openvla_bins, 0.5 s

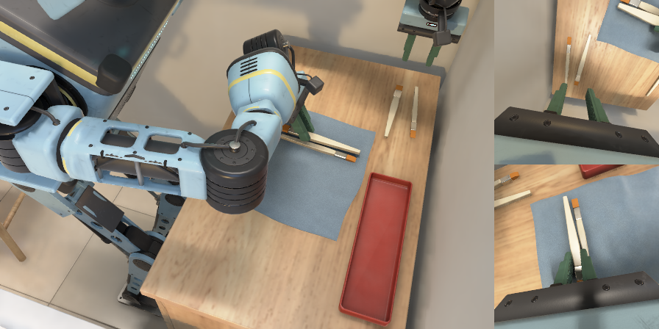R 128 -71 994, 44 68 58, -41 73 -55, 16. L 348 -220 931, 6 50 87, -94 -28 22, 36. Base. Camera 771, -1 -61 -79

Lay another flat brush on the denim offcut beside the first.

128 129 129 128 128 128 62 128 128 128 128 128 128 83 128 128 128
